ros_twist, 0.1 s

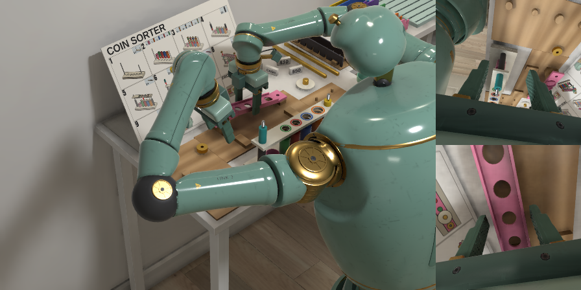R 571 -13 43, 0 0 -100, -100 0 0, 59. L 373 250 210, 0 -34 -94, 100 0 0, 55. Base. Camera -605 1068 1241, 59 -49 -64, -64 -77 0

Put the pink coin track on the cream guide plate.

right_twist: {linear: {x: 0.002, y: 0.000, z: -0.006}, angular: {x: 0.00, y: 0.00, z: 0.00}}
right_gripper: {position: 0.060}
left_twist: {linear: {x: 0.000, y: 0.000, z: 0.000}, angular: {x: 0.00, y: 0.00, z: 0.00}}
left_gripper: {position: 0.055}
cmd_vel: {linear: {x: 0.000, y: 0.000}, angular: {z: 0.00}}
